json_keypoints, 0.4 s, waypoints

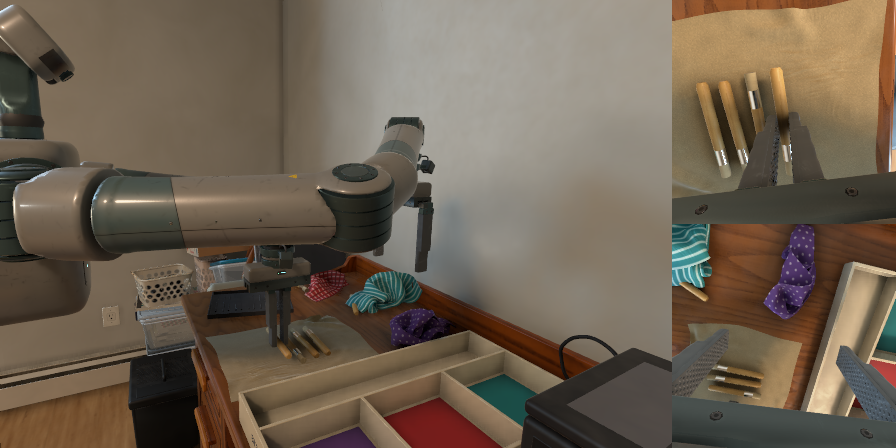R 700 -260 202, 0 0 -100, 0 -100 0, 128. L 459 -170 34, 0 0 -100, -100 7 0, 13. Base. Camera 158 -876 423, 52 84 -18, 85 -52 2
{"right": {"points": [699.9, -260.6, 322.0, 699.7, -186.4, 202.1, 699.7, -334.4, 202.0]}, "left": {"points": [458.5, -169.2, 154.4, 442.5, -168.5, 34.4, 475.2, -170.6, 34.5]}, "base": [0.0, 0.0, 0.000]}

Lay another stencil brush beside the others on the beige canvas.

{"right": {"points": [699.8, -260.4, 322.0, 699.7, -186.4, 202.1, 699.6, -334.4, 202.0]}, "left": {"points": [460.7, -167.1, 141.5, 446.7, -166.5, 21.5, 475.5, -168.4, 21.6]}}
